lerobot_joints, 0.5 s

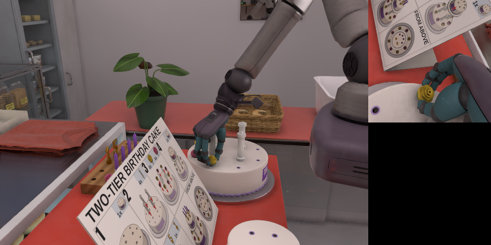R joints 59 57 38 114 15 21 -112, 427 -58 116, 0 0 -100, 46 89 0, 22, tips 16 27 124, 24 65 126, 7 64 124, -10 43 56, -22 42 51. Torso joints 866. Base. Camera 107 727 539, 43 -83 -35, -89 -45 -2
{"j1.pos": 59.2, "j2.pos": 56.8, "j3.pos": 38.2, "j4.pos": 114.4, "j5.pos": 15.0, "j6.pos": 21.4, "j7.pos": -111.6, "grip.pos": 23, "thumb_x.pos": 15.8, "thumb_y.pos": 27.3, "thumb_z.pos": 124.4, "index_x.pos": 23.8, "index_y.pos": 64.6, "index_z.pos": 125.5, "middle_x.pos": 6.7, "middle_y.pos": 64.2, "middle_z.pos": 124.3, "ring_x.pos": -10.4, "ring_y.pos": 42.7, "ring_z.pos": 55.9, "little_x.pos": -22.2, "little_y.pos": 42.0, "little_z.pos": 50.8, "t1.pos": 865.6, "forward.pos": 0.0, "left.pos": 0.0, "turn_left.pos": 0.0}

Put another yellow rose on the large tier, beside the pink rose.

{"j1.pos": 59.0, "j2.pos": 58.3, "j3.pos": 37.8, "j4.pos": 113.9, "j5.pos": 14.6, "j6.pos": 20.6, "j7.pos": -112.1, "grip.pos": 8, "thumb_x.pos": 17.8, "thumb_y.pos": 41.9, "thumb_z.pos": 120.4, "index_x.pos": 22.0, "index_y.pos": 54.8, "index_z.pos": 122.6, "middle_x.pos": 6.7, "middle_y.pos": 58.8, "middle_z.pos": 122.1, "ring_x.pos": -10.6, "ring_y.pos": 42.8, "ring_z.pos": 55.8, "little_x.pos": -21.8, "little_y.pos": 42.1, "little_z.pos": 50.8, "t1.pos": 865.6, "forward.pos": 0.0, "left.pos": 0.0, "turn_left.pos": 0.0}
